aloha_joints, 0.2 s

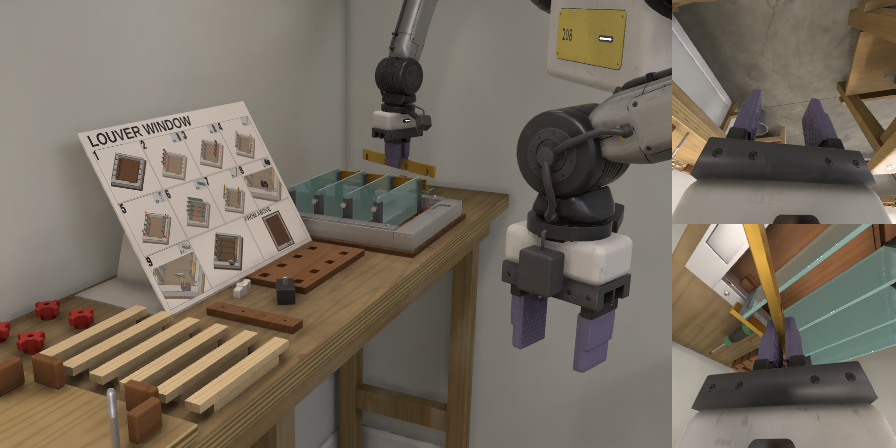R joints -27 115 -36 119 75 -23 97, 242 -538 132, 0 -1 -100, 86 50 0, 8. L joints 27 91 -63 136 63 -66 87, 266 401 160, 0 1 -100, -57 82 1, 52. Torso joints 556. Base. Camera 527 1003 453, -10 -95 -28, -99 10 0
[0.477, 1.584, -1.102, 2.377, 1.091, -1.150, 1.516, 0.55, -0.479, 2.006, -0.633, 2.083, 1.313, -0.397, 1.692, 0.08, 0.556, 0.000, 0.000, 0.000]

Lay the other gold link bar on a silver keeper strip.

[0.478, 1.586, -1.100, 2.379, 1.094, -1.151, 1.515, 0.55, -0.565, 1.988, -0.450, 2.074, 1.362, -0.486, 1.587, 0.00, 0.555, 0.000, 0.000, 0.000]
